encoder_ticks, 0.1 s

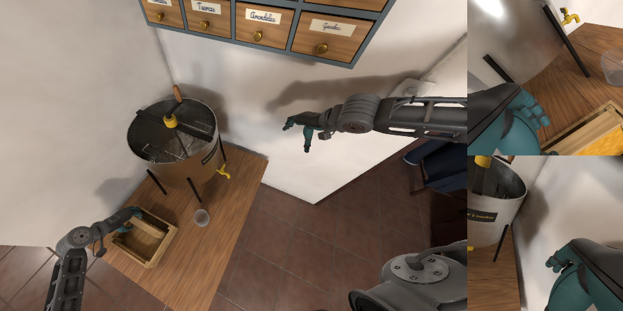R joints 16 120 -26 130 82 -35 43, 437 -407 1025, 0 0 -100, 100 0 0, 96, tips 15 -12 123, 21 106 124, 4 106 125, -13 107 122. L joints 17 34 -17 76 68 -62 -57, 549 315 700, 1 -1 -100, -60 80 -1, 40, tips 15 -22 123, 21 -75 125, 4 -79 125, -12 -78 122. Torso joints 325. Camera 222 -32 1476, 48 -25 -84, -47 -88 0
2230,3413,1755,3531,2980,1646,2539,96,15,-12,123,21,106,124,4,106,125,-13,107,122,2242,2440,1851,2909,2820,1347,1405,40,15,-22,123,21,-75,125,4,-79,125,-12,-78,122,325

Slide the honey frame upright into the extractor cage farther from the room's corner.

2230,3412,1755,3531,2979,1646,2539,96,15,-12,123,21,106,124,4,106,125,-13,107,122,2243,2421,1845,2865,2819,1373,1370,46,15,-16,124,21,-77,125,4,-77,125,-12,-77,122,325
